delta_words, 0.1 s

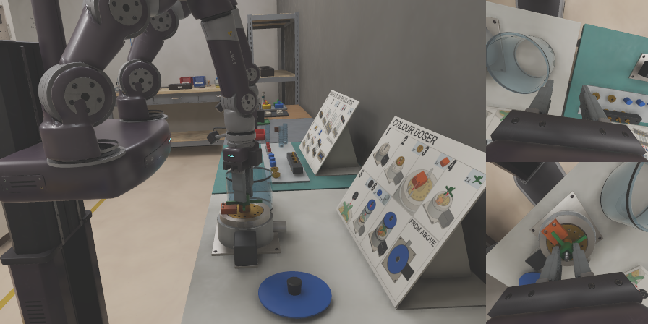R -14 325 822, 0 100 0, 47 1 88, 25. L 10 282 1114, 1 100 0, 1 0 100, 52. Base. Camera 443, -1 29 96, 100 5 0

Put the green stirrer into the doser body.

R down 2 near 1 tipaway 0 open 25 L right 0 B500500500
